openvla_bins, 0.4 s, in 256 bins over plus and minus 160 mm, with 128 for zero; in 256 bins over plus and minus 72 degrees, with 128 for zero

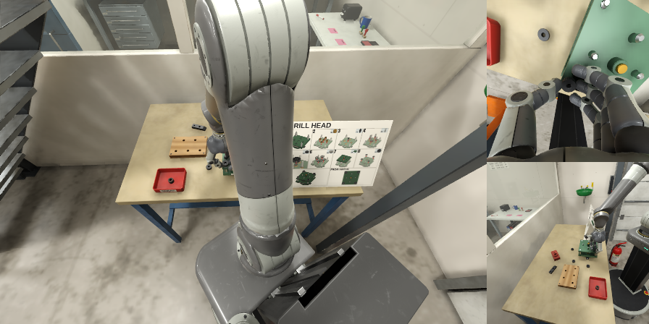R -78 1 818, 0 58 82, 93 -30 21, 22, tips 0 -22 176, 30 15 176, 0 24 178, -30 15 176. Base. Head -36 55. Camera 795, 0 -57 -82

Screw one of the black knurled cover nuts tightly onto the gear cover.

128 128 128 128 173 191 13 128 127 129 128 129 128 128 128 128 128 128 128 128 128 128 128 128
